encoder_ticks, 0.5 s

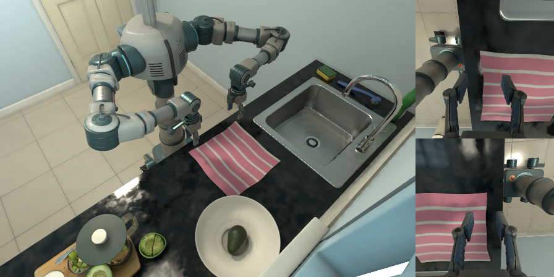R joints 99 27 -106 126 -92 76 7, 331 -55 997, 0 0 -100, -100 -2 0, 40. L joints 81 56 -86 136 -98 91 -9, 327 194 1002, 0 0 -100, 100 2 0, 60. Torso joints 430. Base. Camera 881 -390 1862, -47 36 -80, 60 80 1
3174,2360,840,3483,1005,2909,2125,40,2964,2685,1065,3596,936,3080,1944,60,430,0,0,2048

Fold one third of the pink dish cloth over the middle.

3098,2329,781,3453,885,2874,2150,31,2867,2680,1005,3577,783,3017,1953,30,430,0,0,2048
